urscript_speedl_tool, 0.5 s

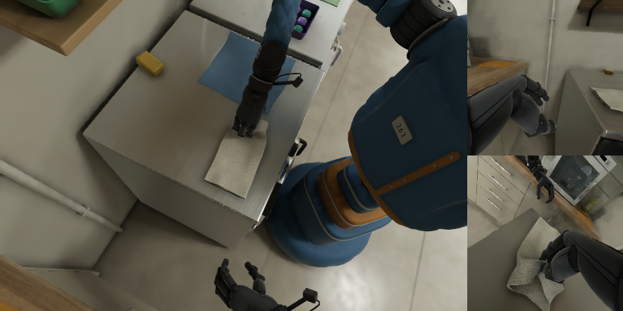R 114 729 398, -1 100 -2, -42 -3 -91, 0, tips 18 44 121, 25 60 125, 6 58 125, -13 52 121. L 78 743 19, -17 69 71, 97 22 1, 42, tips 17 -17 123, 26 -76 125, 6 -76 124, -15 -76 121. Camera 1618, 9 92 39, 100 -9 0

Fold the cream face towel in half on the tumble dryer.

speedl(in_tool([-0.003, -0.027, 0.004, 0.00, 0.00, 0.00]), a=5) # right
rq_move(255) # right
set_thumb([-0.006, -0.060, 0.029]) # right
set_index([0.004, 0.036, 0.015]) # right
set_middle([0.000, 0.021, 0.009]) # right
set_ring([-0.002, 0.015, 0.000]) # right
speedl(in_tool([0.000, 0.000, 0.000, 0.00, 0.00, 0.00]), a=5) # left
rq_move(143) # left
set_thumb([0.000, 0.000, 0.000]) # left
set_index([0.000, 0.000, 0.000]) # left
set_middle([0.000, 0.000, 0.000]) # left
set_ring([0.000, 0.000, 0.000]) # left
